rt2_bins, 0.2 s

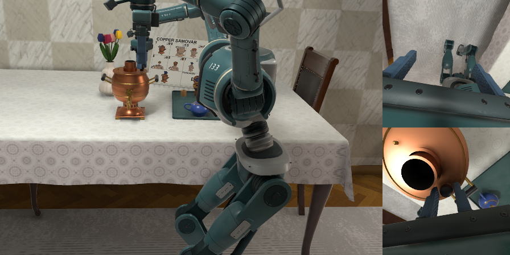R 364 -524 1024, 0 1 -100, -58 -82 -1, 29. L 352 224 1230, 0 0 -100, 0 -100 0, 110. Base. Camera 334 1353 1466, -11 -92 -37, -99 9 5

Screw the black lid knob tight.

0 129 128 128 128 128 169 187 128 128 128 128 128 128 0 128 128 128
